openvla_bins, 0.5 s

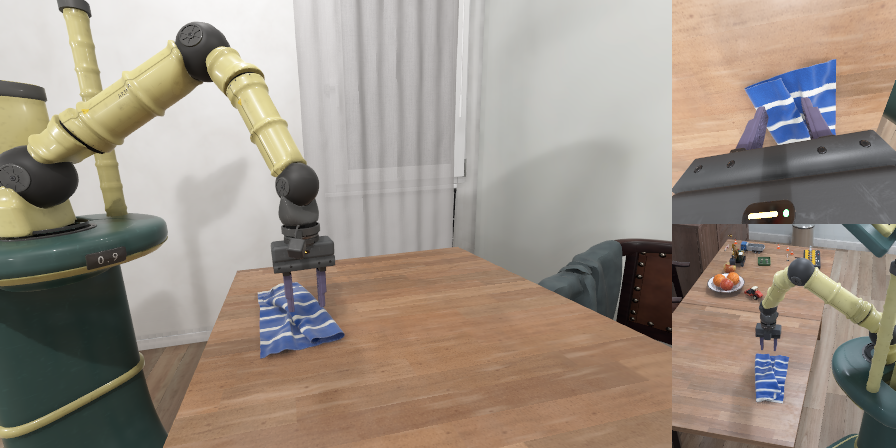R -57 149 574, 5 98 22, -97 10 -24, 48. Camera 339, -5 -98 -21

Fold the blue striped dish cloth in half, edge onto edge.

139 140 105 126 106 123 111
